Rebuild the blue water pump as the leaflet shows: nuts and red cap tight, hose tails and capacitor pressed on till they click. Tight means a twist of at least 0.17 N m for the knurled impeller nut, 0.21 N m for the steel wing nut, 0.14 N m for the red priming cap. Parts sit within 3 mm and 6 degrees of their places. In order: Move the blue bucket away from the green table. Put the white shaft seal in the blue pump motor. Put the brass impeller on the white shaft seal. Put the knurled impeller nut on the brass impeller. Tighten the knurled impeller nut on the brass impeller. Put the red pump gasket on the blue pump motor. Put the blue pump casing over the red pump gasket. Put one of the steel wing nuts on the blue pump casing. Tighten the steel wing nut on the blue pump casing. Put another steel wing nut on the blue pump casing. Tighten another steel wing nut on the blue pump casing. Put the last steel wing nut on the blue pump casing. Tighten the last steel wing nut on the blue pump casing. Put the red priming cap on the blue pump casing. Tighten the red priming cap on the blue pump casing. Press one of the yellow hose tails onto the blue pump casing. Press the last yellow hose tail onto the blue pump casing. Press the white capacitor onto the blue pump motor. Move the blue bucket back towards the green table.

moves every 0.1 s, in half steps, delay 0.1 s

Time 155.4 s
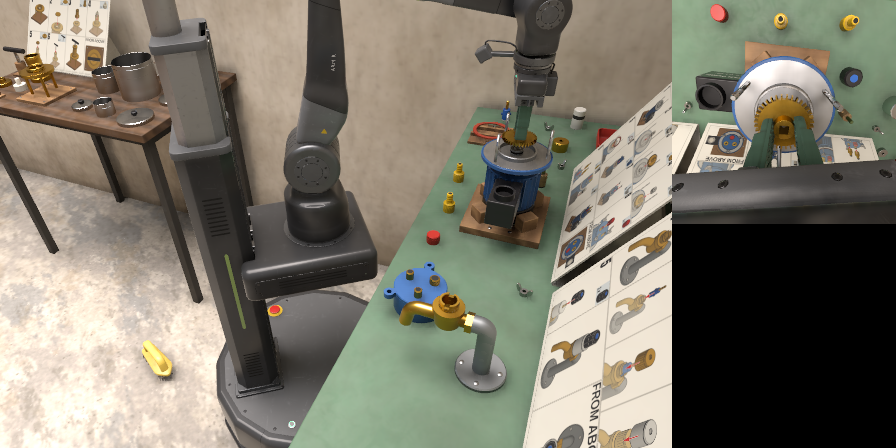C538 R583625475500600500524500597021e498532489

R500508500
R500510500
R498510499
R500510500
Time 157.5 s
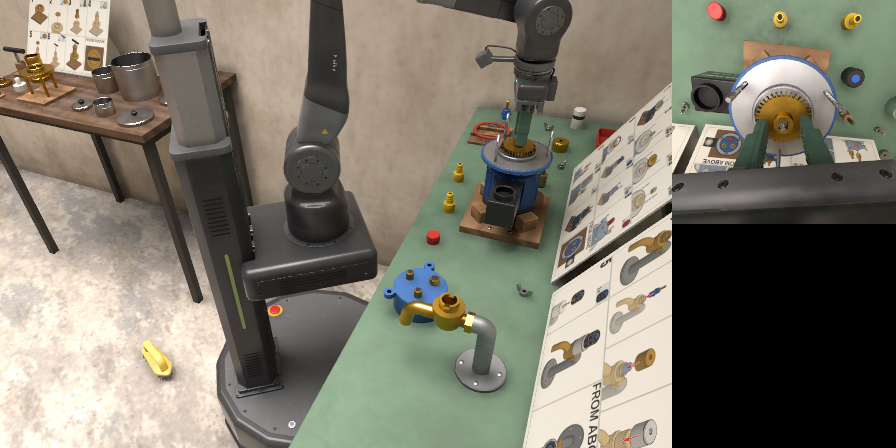C538 R583623475499600500523500597034e497532489

R522428541500474500500
R540452568500462500500
R553502587500454500500
R555544592500450500510
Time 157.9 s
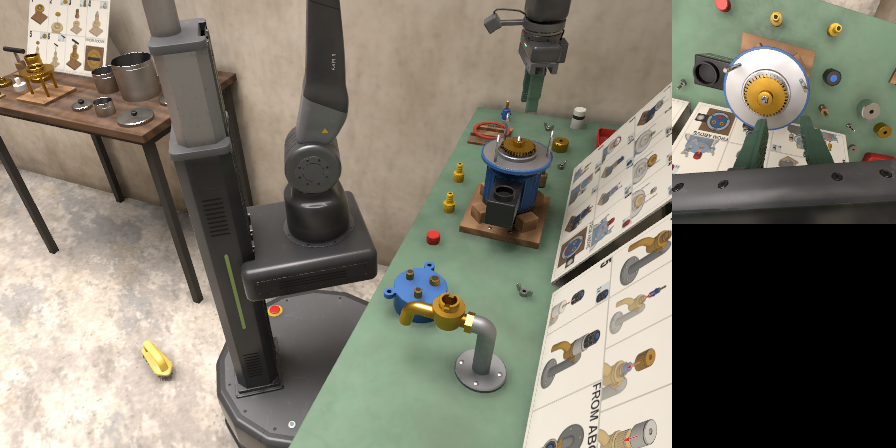C538 R590611486500600500501500600034e501532492

R553566592500450500500
R550570589501450498500
R551572587503450499500
R554570584502450501500
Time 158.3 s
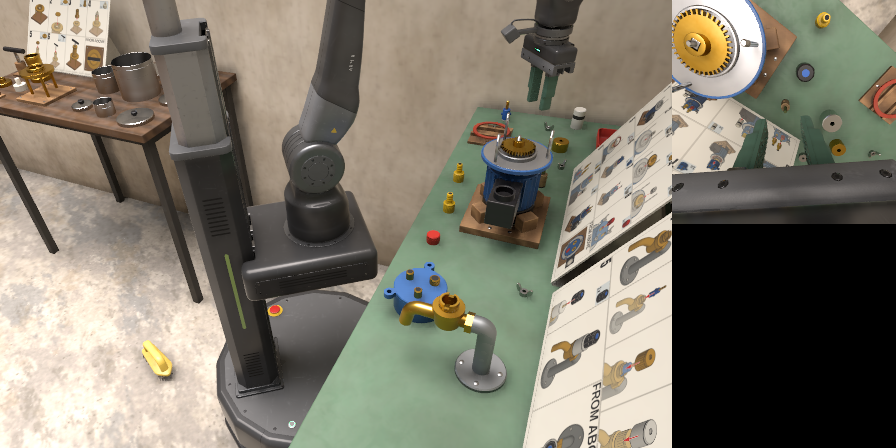C538 R601625505500600499465501594044e516537499

R560570577500450500500
R567570569501450498500
R575570559503450499500
R584566545503452499500
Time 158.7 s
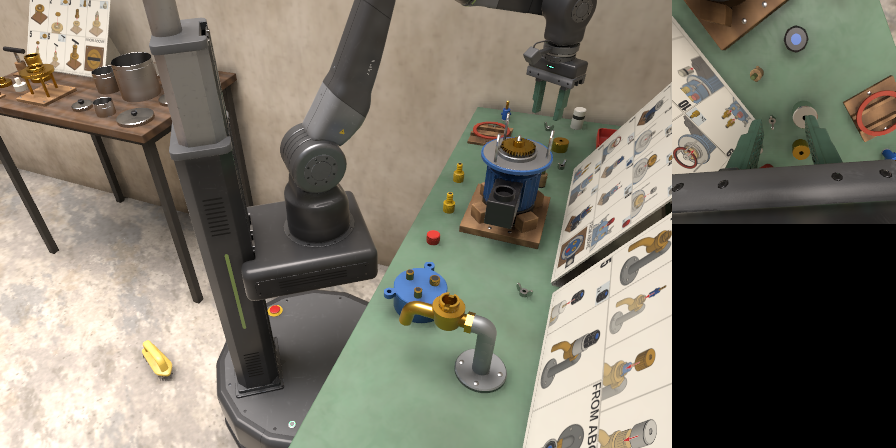C538 R615640521499600499433500574044e534547509

R594560521501462498500
R600552498501474498500
R597542482501486498500
R586536476
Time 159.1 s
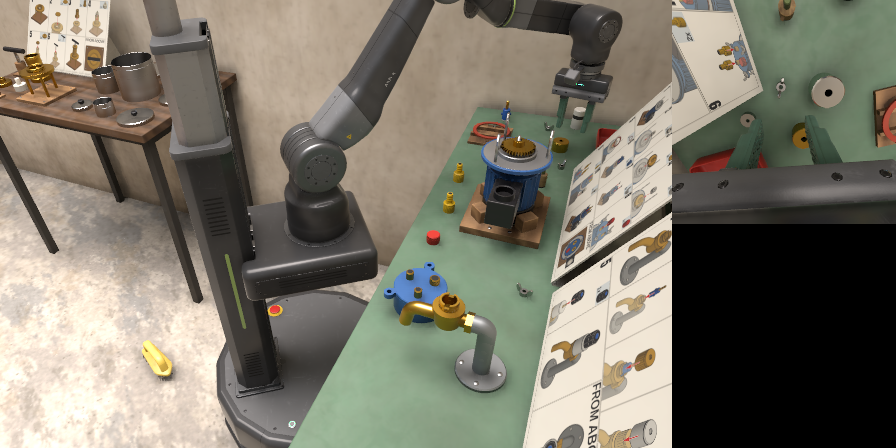C538 R636652525499600500416500555044e553562513

R563536483
R537540491
R516536497
R504528499
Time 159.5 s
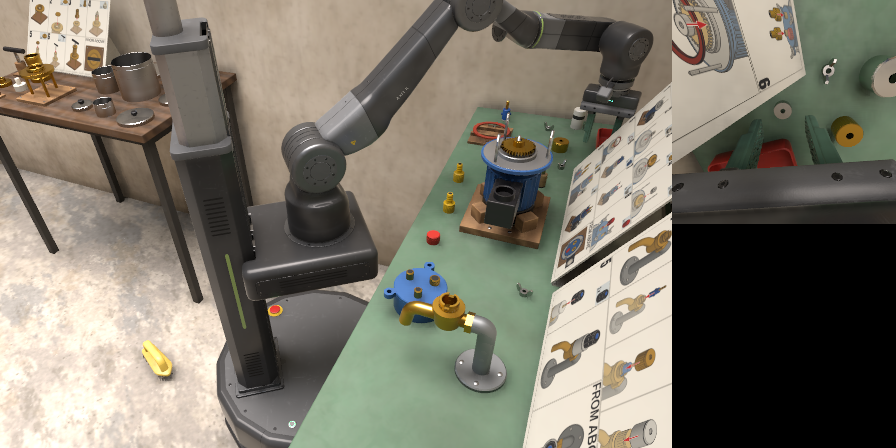C538 R648660522500600500416500554044e561571513

hold
hold
R498498499
hold
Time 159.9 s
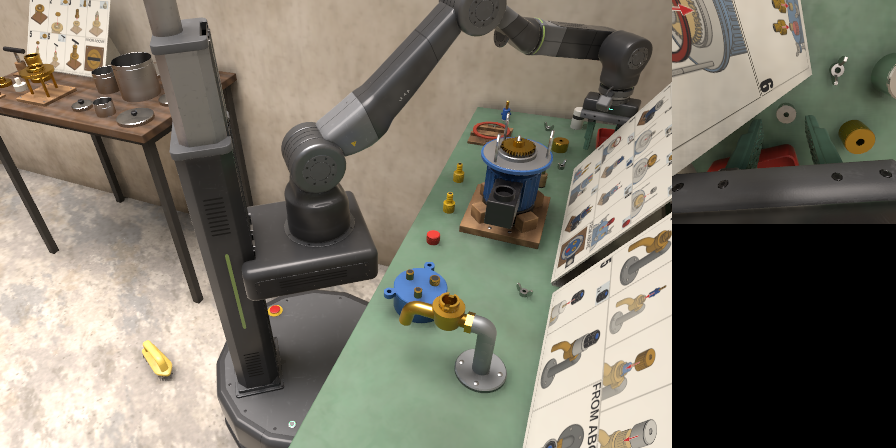C538 R648663522500600500416500554044e562572513

hold
hold
hold
R497498497
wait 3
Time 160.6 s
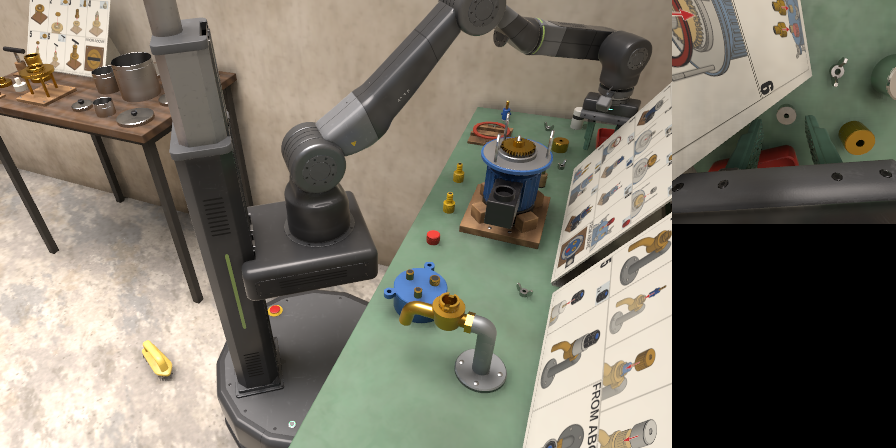C538 R648663522500600500416500554044e561572513

R499510502
R499522504
R498534506
R498536506
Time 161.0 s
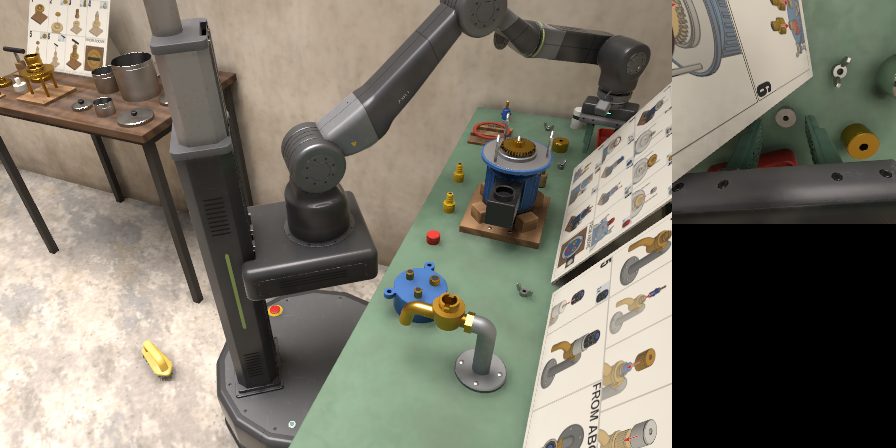C538 R648668523500600500416500554044e563573514

R497532503
R498522499
R498510499
R498502499
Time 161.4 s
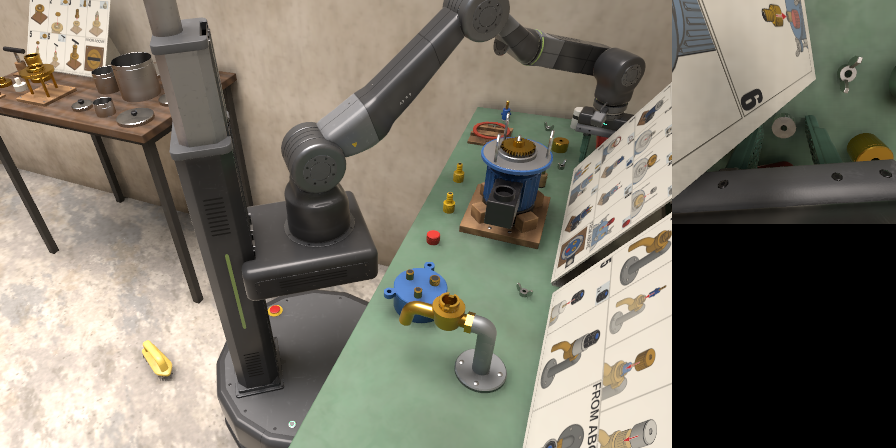C538 R648673523500600500416500554044e564575514

hold
R498498499500500500469
hold
hold
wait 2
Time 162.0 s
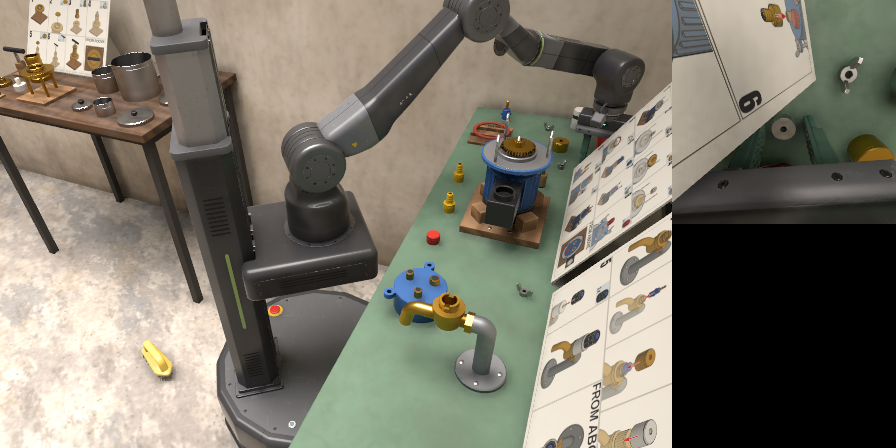C538 R648673523500600500416500554024e564575514

hold
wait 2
R498482499
R498464499
R490442505
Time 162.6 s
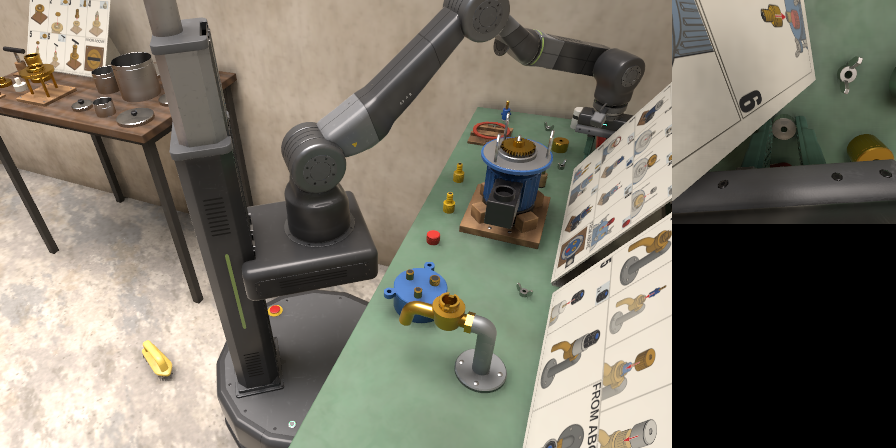C538 R648671523500600500416500554024e563574514

R477430513
R445434532
R417448546500496500500
R401452545500480500500
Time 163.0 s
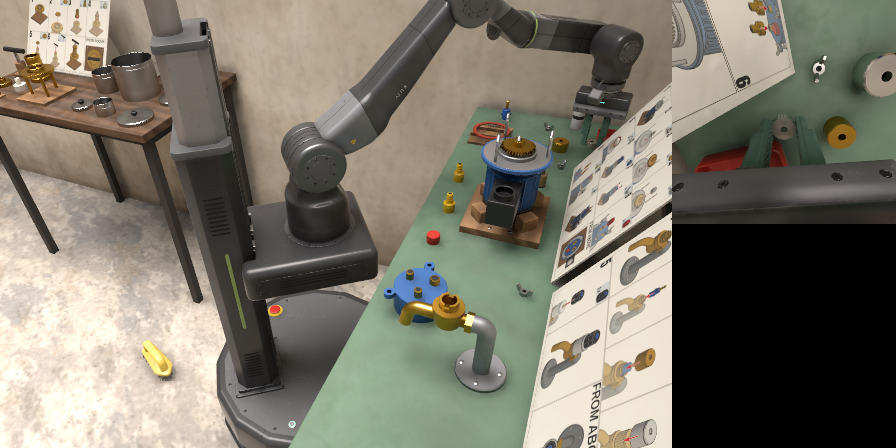C538 R640658528500600500416500554024e552562515

R396450526499462502500
R399444491501446503500
R408438461501436503500
R421436433500430500500
